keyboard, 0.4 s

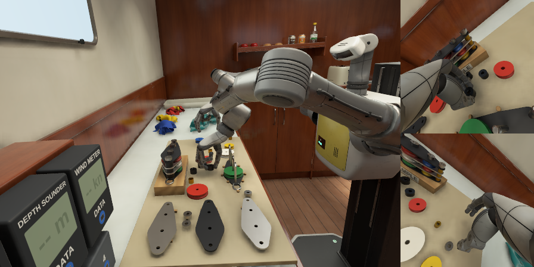R 21 334 1062, 0 100 0, -100 0 0, 74, tips 11 6 134, 26 96 135, 7 97 135, -11 43 71. L 12 403 804, 0 100 0, 100 0 0, 18, tips 15 -30 134, 26 -65 136, 7 -64 135, -11 -44 68. Base. Camera 1269, -2 32 95, 100 6 0

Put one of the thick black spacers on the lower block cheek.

L> d50 r54 s50 x15 thumb 0 -4 -2 index 0 2 -1 middle -1 1 0 ring 0 -1 -4
